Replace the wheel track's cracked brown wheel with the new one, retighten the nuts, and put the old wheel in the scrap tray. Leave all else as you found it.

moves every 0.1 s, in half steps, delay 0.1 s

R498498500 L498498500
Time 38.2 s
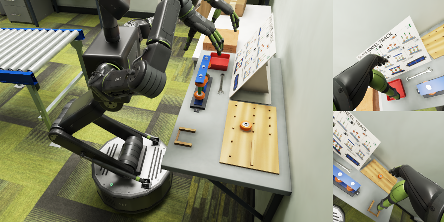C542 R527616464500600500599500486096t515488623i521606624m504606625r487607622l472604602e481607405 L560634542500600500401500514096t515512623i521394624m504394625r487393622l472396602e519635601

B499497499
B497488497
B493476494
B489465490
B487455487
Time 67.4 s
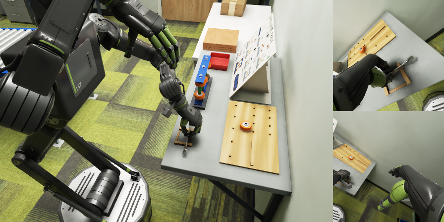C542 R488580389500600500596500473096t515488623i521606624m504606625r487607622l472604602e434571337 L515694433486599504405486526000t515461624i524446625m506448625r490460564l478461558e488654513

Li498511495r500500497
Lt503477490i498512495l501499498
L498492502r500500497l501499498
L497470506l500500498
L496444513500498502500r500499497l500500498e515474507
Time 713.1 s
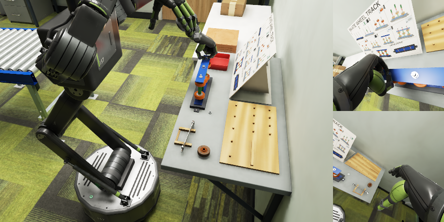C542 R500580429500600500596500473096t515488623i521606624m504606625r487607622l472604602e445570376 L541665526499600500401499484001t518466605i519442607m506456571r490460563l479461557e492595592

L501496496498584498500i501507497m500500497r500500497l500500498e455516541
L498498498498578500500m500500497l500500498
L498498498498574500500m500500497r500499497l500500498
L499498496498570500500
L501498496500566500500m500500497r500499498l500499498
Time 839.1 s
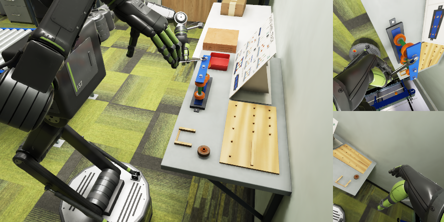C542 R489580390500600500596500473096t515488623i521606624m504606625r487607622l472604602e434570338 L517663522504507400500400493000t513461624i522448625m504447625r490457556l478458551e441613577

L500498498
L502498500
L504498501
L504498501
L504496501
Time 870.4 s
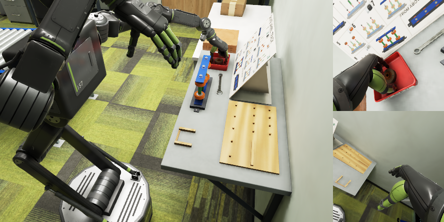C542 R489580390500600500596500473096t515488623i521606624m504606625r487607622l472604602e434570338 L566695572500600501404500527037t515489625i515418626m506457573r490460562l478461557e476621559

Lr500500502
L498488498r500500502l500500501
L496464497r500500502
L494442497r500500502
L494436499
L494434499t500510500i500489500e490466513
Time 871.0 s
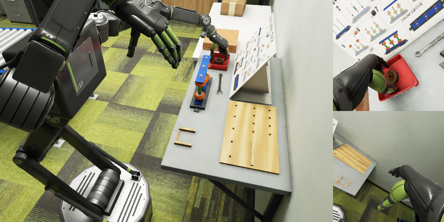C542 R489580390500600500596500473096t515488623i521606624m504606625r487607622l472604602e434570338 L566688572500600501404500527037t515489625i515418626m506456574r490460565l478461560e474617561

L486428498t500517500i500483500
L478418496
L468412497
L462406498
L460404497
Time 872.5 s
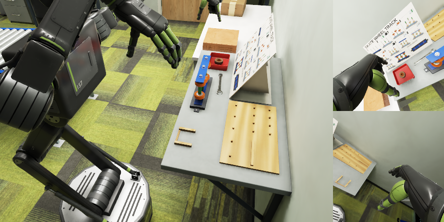C542 R489580390500600500596500473096t515488623i521606624m504606625r487607622l472604602e434570337 L548633571500600501403499526063t515506625i515401626m506456574r490460566l478461560e454606573

hold
hold
hold
hold
hold
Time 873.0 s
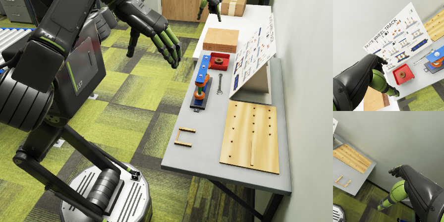C542 R489580390500600500596500473096t515488623i521606624m504606625r487607622l472604602e434570337 L548633571499600501403499526063t515506625i515401626m506456574r490460566l478461560e454606573

hold
hold
hold
hold
hold
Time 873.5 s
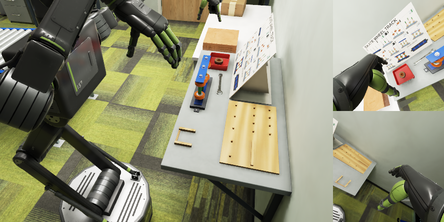C542 R489580390500600500596500473096t515488623i521606624m504606625r487607622l472604602e434570337 L548633571499600501403499526063t515506625i515401626m506456574r490460566l478461560e454606573

done
